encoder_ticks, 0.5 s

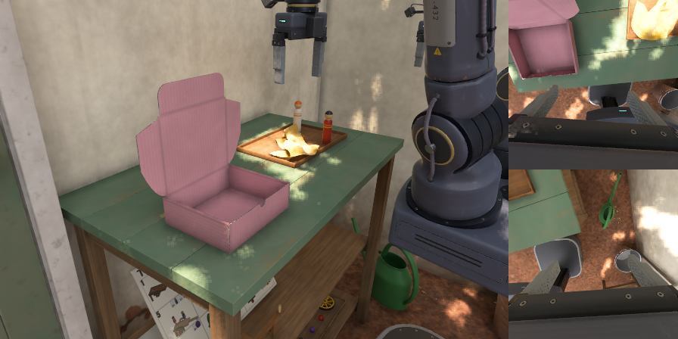R joints 19 6 -1 92 -19 76 -16, 384 -411 257, 0 0 -100, 0 -100 0, 110. L joints -13 6 0 99 -20 81 17, 388 219 288, 0 0 -100, 0 -100 0, 110. Torso joints 530. Base. Camera -128 836 427, 66 -63 -41, -69 -73 0
2260,2111,2038,3092,1828,2918,1866,110,1896,2111,2045,3169,1823,2972,2242,110,530,0,0,2048

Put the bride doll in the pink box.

2260,2113,2038,3090,1828,2920,1867,110,1901,2126,2041,3161,1856,2966,2273,107,530,0,0,2048
